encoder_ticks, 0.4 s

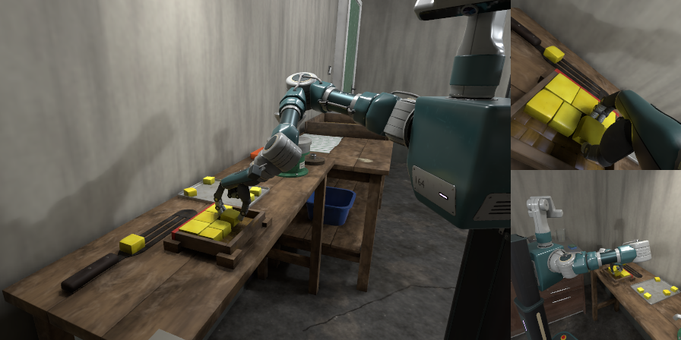R joints 109 52 -125 129 -138 84 -66, 499 -200 64, 13 -9 -99, 87 -48 16, 40, tips 16 17 124, 24 73 126, 7 73 125, -10 41 61, -22 40 55. Torso joints 603. Base. Camera 479 551 418, -6 -95 -30, -100 6 0
3285,2641,631,3518,475,3006,1302,40,16,17,124,24,73,126,7,73,125,-10,41,61,-22,40,55,603,0,0,2048

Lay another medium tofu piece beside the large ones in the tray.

3251,2614,609,3536,376,3055,1369,25,16,21,124,24,71,126,6,71,124,-10,41,61,-21,40,55,603,0,0,2048
